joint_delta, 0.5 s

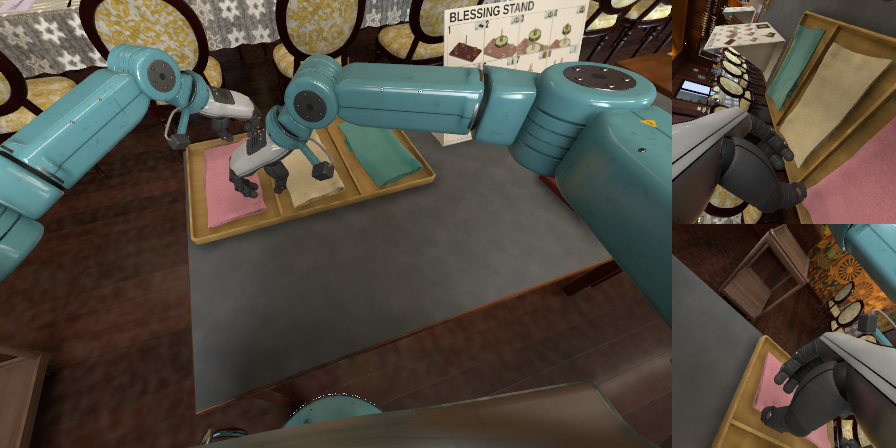R joints 93 14 -91 84 86 -49 -21, 522 70 119, 19 -1 -98, 5 100 0, 29, tips 15 25 124, 21 69 125, 4 68 125. L joints 78 23 -61 64 69 -56 -44, 692 126 118, 38 14 -92, -35 94 0, 29, tips 15 -25 124, 21 -68 125, 4 -69 125. Torso joints 265. Base. Head -8 55. Camera 156 -10 509, 57 -8 -82, -14 -99 0

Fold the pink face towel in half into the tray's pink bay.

R504503503508506491508501i500500500m500500500 L502506502511503488508499t500501500i500500500m501500500
